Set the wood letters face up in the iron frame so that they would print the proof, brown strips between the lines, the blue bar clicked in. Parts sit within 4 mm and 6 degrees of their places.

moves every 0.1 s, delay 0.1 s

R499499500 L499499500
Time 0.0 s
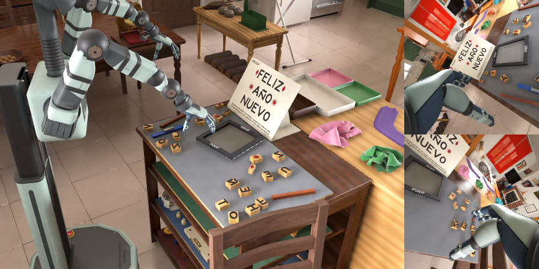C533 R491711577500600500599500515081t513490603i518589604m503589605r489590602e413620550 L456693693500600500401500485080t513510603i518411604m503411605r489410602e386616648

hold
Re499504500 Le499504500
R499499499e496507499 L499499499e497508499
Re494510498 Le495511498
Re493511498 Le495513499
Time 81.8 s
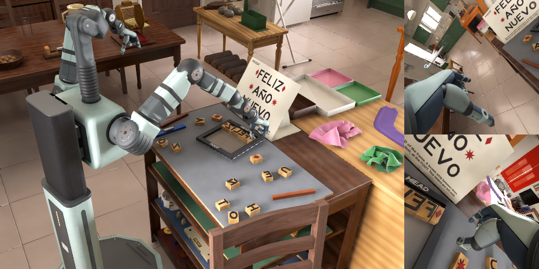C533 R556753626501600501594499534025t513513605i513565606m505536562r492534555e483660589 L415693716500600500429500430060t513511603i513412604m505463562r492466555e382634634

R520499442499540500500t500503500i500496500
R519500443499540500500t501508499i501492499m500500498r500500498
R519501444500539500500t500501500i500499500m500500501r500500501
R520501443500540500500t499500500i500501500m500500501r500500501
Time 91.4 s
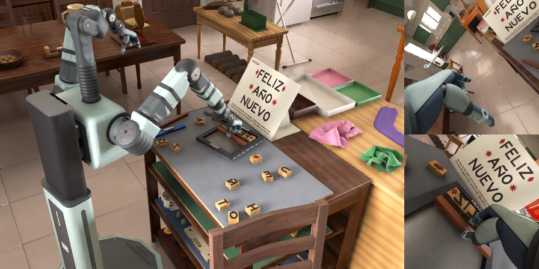C533 R529765648497600506571498571004t514526604i514549606m506537553r492536547e481663595 L415693716500600500429500430060t513511603i513412604m505463562r492466555e382633634

R500507498497500497500
R500506498497500497500
R500503498
hold
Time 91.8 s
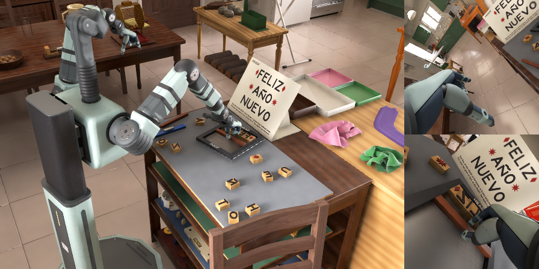C533 R529767648500600503571498571004t515526604i514549606m506537553r492536547e480664597 L415693716500600500429500430060t513511603i513412604m505463562r492466555e382633634

hold
Rt500508498i501492497
Rt500503499i500497499
Rt500499500i500501500
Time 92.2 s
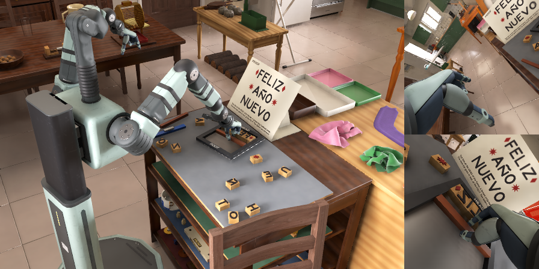C533 R529768648502600502571497571005t515526604i514549606m506537553r492536547e480665598 L415693716500600500429500430060t513511603i513412604m505463562r492466555e382633634

hold
Rt500499500i500501500
R500500499t500499500i500501500
Rt500497500i500503500
Rt499495500i499507499m500500502r500499502
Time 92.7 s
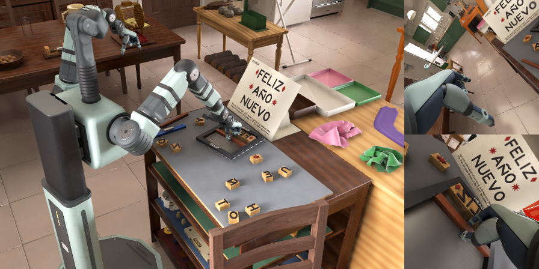C533 R529768647502600502571498571007t515524605i514551606m506537553r492536547e480665598 L415693716500600500429500430060t513511603i513412604m505463562r492466555e382633634

Rt499496500i499508499m500498504r500499504
Rt498498500i499504499m500499506r500499504
R499498499i499500500m500500505r500499505
R498490500499500501500t498500500m500501505r500499504
